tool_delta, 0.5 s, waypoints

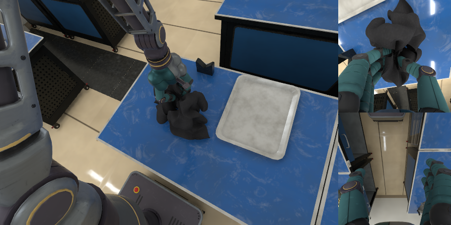R 212 519 -388, 0 100 0, 49 0 87, 202, tips 0 -119 232, 37 116 235, 0 116 235, -37 116 235. L -126 699 451, 3 100 3, -72 4 -69, 14, tips 0 20 229, 37 -18 233, 0 -23 234, -37 -24 234. Camera 867, -19 87 45, 98 22 0

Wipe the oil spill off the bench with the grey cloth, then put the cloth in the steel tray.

R500500500500500500500 L513485425498500515486t500486494i500505498m500510497r500511496
